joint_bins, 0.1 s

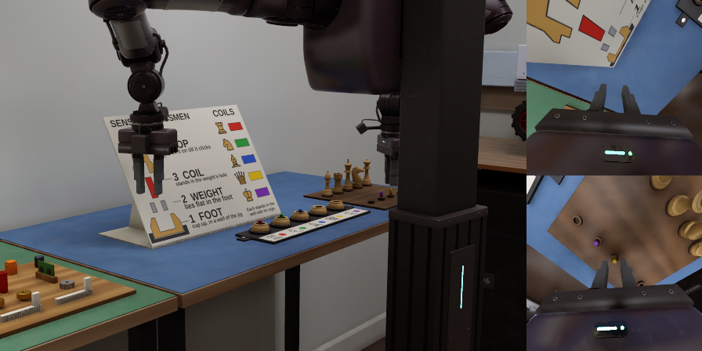R joints 85 84 -120 102 -56 -8 46, 342 -447 47, 0 0 -100, 87 -50 0, 22. L joints 98 76 -120 120 -70 -9 72, 360 326 127, 0 0 -100, -87 -50 0, 28. Torso joints 812. Base. Camera -912 1190 429, 72 -67 -18, -68 -73 0

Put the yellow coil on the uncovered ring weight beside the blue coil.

126 126 127 126 131 128 128 50 128 128 128 128 128 128 128 65 128 128 128 128
